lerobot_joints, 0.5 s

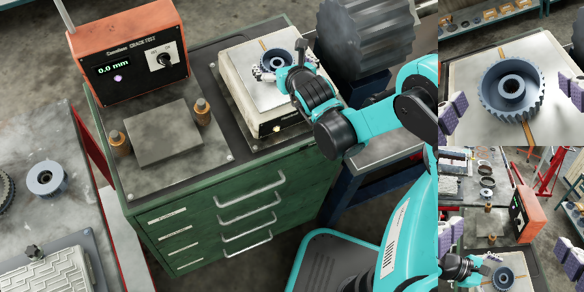R joints 45 -26 93 60 72 95, 429 -279 501, 80 36 -48, 45 -89 7, 116. L joints -43 42 157 16 36 161, 494 -307 138, 48 -66 -57, -81 -59 0, 116. Torso joints 305. Camera 326 383 1007, 22 -42 -88, -92 -38 -5
{"right_j1.pos": 44.9, "right_j2.pos": -26.1, "right_j3.pos": 92.7, "right_j4.pos": 59.8, "right_j5.pos": 71.8, "right_j6.pos": 95.4, "right_grip.pos": 100, "left_j1.pos": -42.9, "left_j2.pos": 41.7, "left_j3.pos": 157.3, "left_j4.pos": 15.5, "left_j5.pos": 36.0, "left_j6.pos": 160.8, "left_grip.pos": 100, "t1.pos": 305.0}

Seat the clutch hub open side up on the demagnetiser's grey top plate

{"right_j1.pos": 44.9, "right_j2.pos": -26.1, "right_j3.pos": 92.7, "right_j4.pos": 59.7, "right_j5.pos": 71.8, "right_j6.pos": 95.4, "right_grip.pos": 100, "left_j1.pos": -41.0, "left_j2.pos": 21.8, "left_j3.pos": 149.8, "left_j4.pos": 18.0, "left_j5.pos": 36.6, "left_j6.pos": 157.7, "left_grip.pos": 100, "t1.pos": 305.0}
